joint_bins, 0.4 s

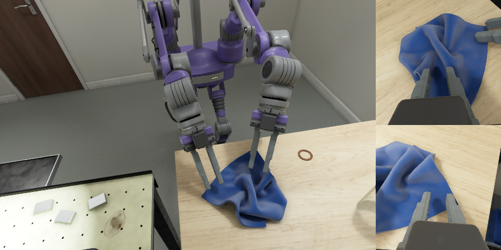R joints -4 45 91 12 40 -19, 783 -80 195, 65 19 -74, 28 -96 0, 24. L joints -5 47 86 20 48 -34, 763 43 207, 53 -31 -79, -50 -86 0, 25. Torso joints 272. Camera 1061 -115 682, -71 -1 -70, 10 99 -12

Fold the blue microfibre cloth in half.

136 135 121 156 136 87 78 128 128 128 128 128 128 78 128
